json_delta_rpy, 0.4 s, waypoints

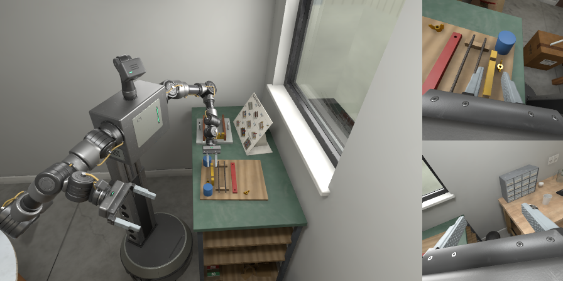R 460 -474 556, 93 21 -31, 21 -98 -1, 110. L 371 231 102, 35 -68 -64, -89 -46 0, 36. Base. Camera 853 -840 1229, -33 71 -62, 91 42 0

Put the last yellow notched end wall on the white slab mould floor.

{"right": {"position": {"x": 0.2, "y": 0.1, "z": 0.3}}, "left": {"position": {"x": 8.5, "y": -12.1, "z": -43.4}, "rotation": {"roll": 0.0, "pitch": 0.0, "yaw": -0.2}}}
